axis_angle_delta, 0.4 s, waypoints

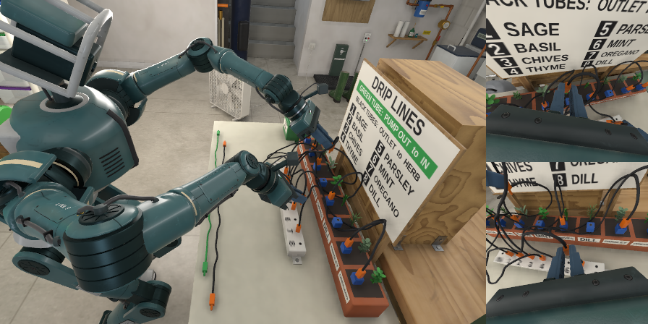R 608 -109 937, 76 22 -61, 31 -95 5, 11. L 699 26 1014, 75 -24 -62, -35 -94 -5, 11. Base. Camera 429 -582 1435, 4 77 -64, 100 -1 6

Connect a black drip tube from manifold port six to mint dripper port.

right position: -0.1 0.0 -4.2; rotation: 0.73 -0.50 -0.47 5.1; gripper: 0.0
left position: 0.1 -1.4 -4.7; rotation: -0.73 -0.48 0.48 5.9; gripper: 0.0
